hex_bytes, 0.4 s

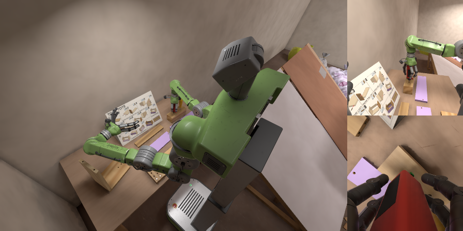R 39 1018 1026, 0 100 0, 1 0 100, 48, tips 19 -32 147, 18 32 147, -18 32 147, -18 -32 147. L -256 746 667, 56 -1 83, 83 0 -56, 126, tips 18 88 138, 18 -88 138, -18 -88 138, -18 88 137. Base. Camera 1158, 3 74 68, 100 -3 0

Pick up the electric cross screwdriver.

800800800800800800BD88008678018007B38018007B380180084D801800800800800800800000800800800800800800800800800800800800800800800
